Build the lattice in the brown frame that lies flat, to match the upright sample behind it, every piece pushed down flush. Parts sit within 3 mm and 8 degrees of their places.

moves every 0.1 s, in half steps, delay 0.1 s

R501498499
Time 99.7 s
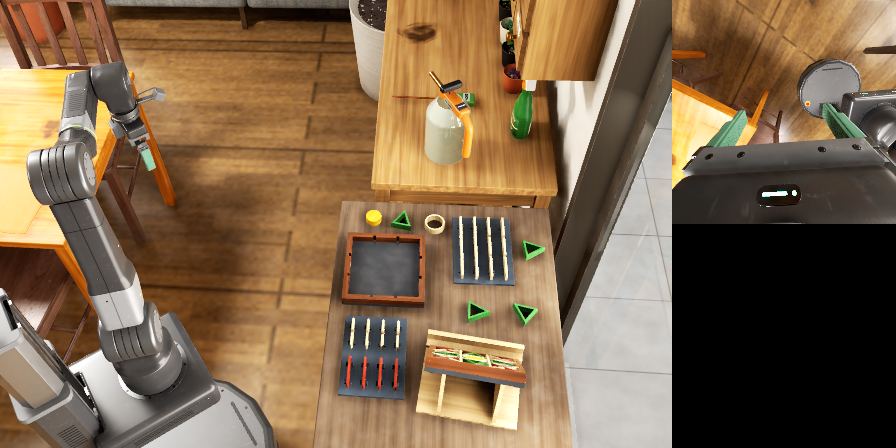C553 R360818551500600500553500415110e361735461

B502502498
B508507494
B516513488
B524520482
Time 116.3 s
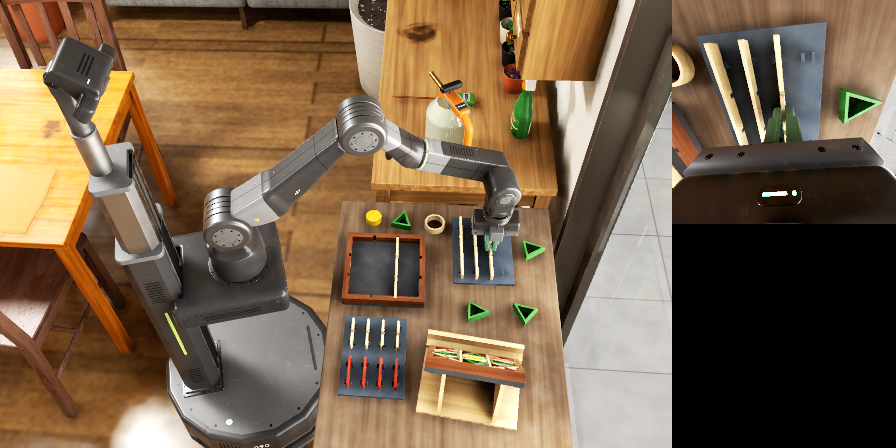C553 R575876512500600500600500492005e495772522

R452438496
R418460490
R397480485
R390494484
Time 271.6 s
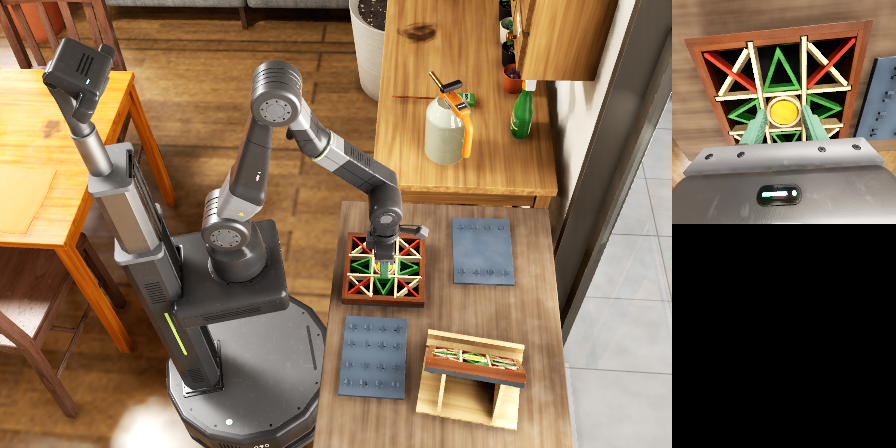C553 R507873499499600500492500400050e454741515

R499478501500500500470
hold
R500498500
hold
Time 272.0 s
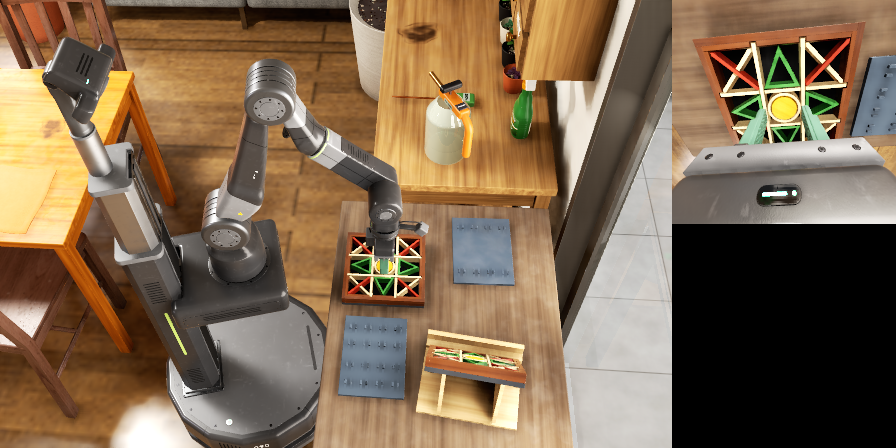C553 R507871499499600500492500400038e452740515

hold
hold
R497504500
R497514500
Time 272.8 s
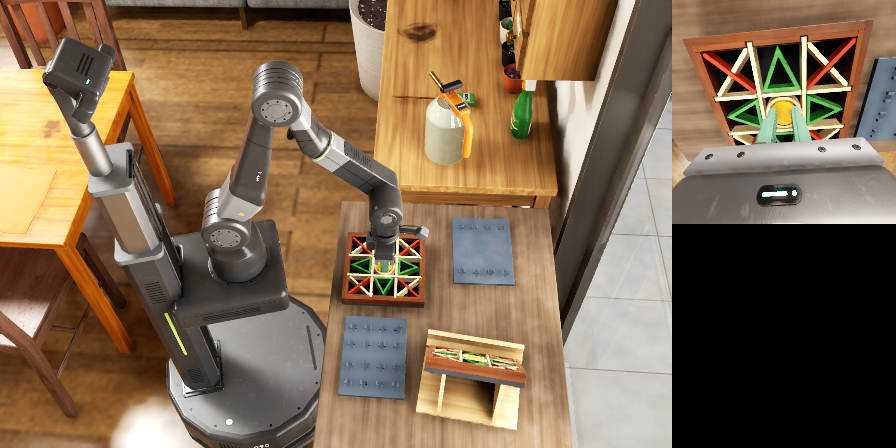C553 R507874498499600500492500400020e455741515

hold
R497506500500500500500
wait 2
R497476500
R497444500500500500540
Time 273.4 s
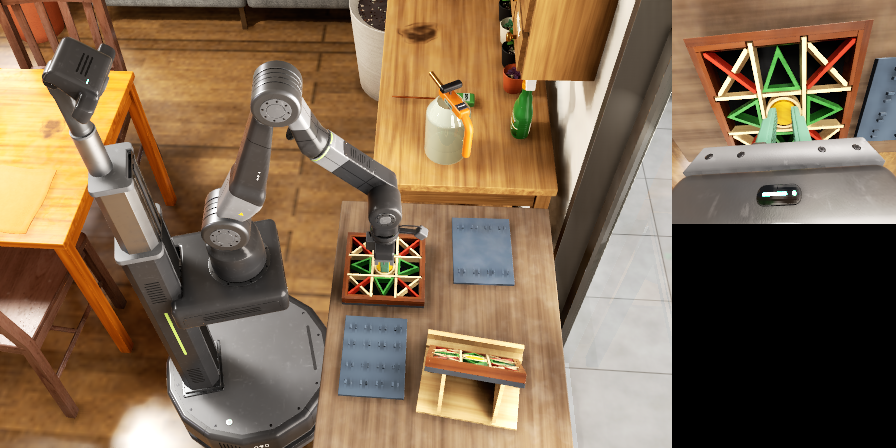C553 R507873498500600500492500400020e453741515

R499414499500500500540
R499400499500500500540
R500396500500500500540
R501402499500500500540
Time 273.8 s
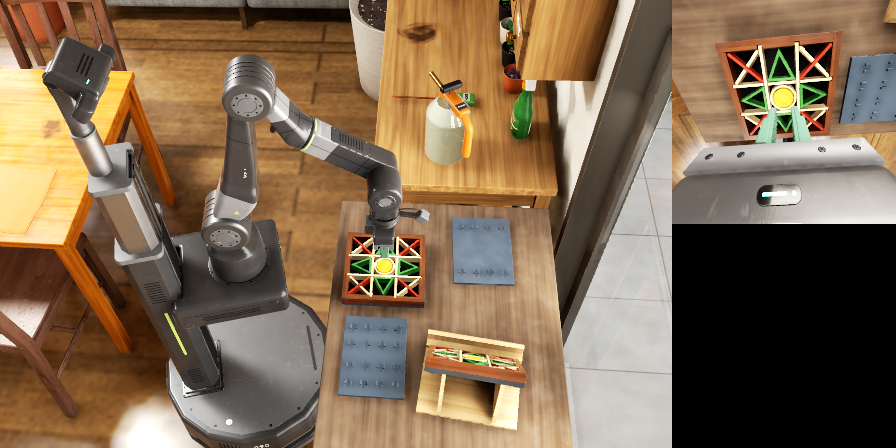C553 R507855498500600500492500400029e441737515

R501424499500500500540
R500450500499500501530
R500476500
hold
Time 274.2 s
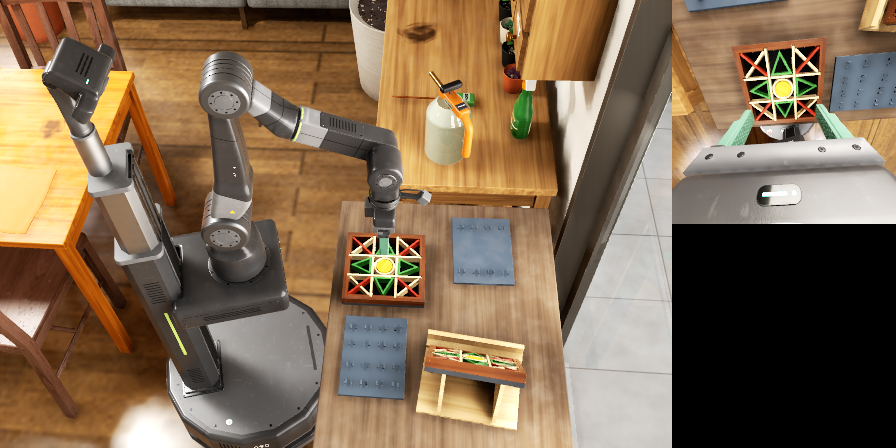C553 R508841498500600500492499400090e430734515

hold
hold
hold
hold
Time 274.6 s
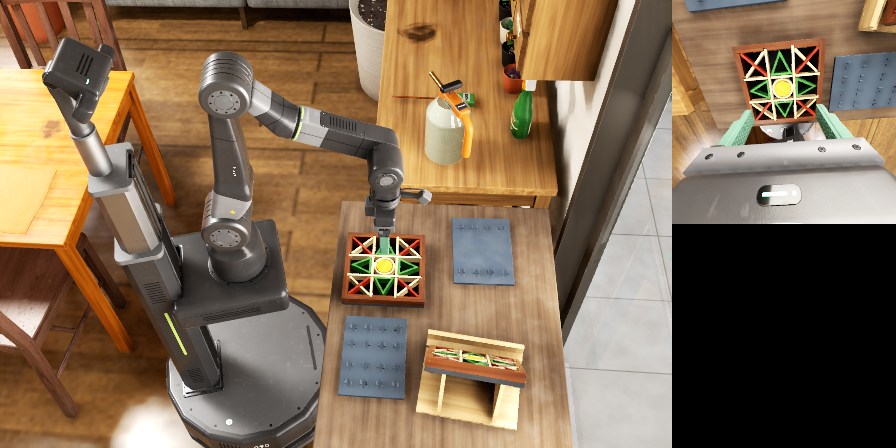C553 R508841498500600500492499400090e430734515

hold
hold
hold
hold
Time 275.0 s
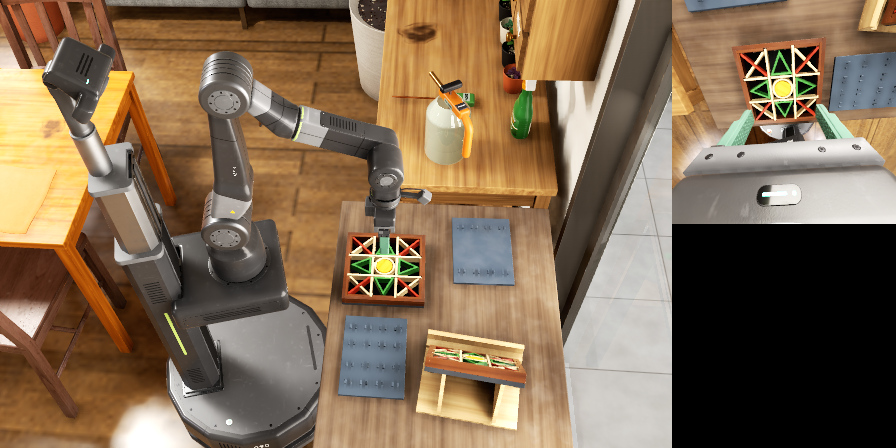C553 R508841498500600500492499400090e430734515

done
